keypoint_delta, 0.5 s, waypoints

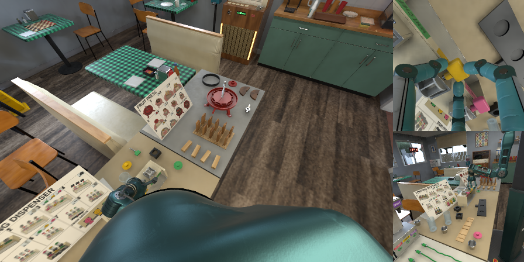R -260 773 157, 1 100 0, -5 0 -100, 33, tips 0 -28 152, 16 9 148, -25 14 152. Base. Head -25 55. Camera 923, 0 82 57, 100 0 0

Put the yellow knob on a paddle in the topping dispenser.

R494501502500500486501500516t499511496i501496500m511487494
